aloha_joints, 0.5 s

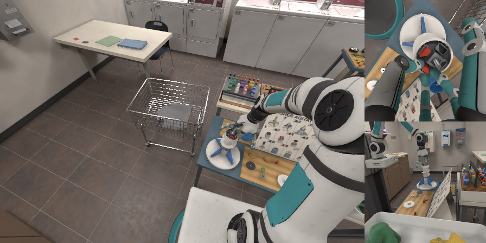R joints 0 16 120 13 42 8, 513 36 983, 4 15 -99, 95 -31 -1, 19, tips 0 -17 146, 94 -30 143, 10 13 147, -10 15 147, -93 -30 143. Torso joints 705. Base. Camera 14 208 1644, 59 17 -79, 28 -96 0
[0.004, 0.287, 2.098, 0.223, 0.733, 0.148, 0.12, 0.000, -0.017, 0.146, 0.094, -0.030, 0.143, 0.010, 0.013, 0.147, -0.010, 0.015, 0.147, -0.093, -0.030, 0.143, 0.705, 0.000, 0.000, 0.000]

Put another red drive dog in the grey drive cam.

[0.043, 0.248, 2.074, 0.210, 0.800, 0.128, 0.18, 0.000, -0.021, 0.147, 0.109, -0.035, 0.132, 0.013, 0.017, 0.147, -0.013, 0.018, 0.147, -0.109, -0.035, 0.133, 0.705, 0.000, 0.000, 0.000]
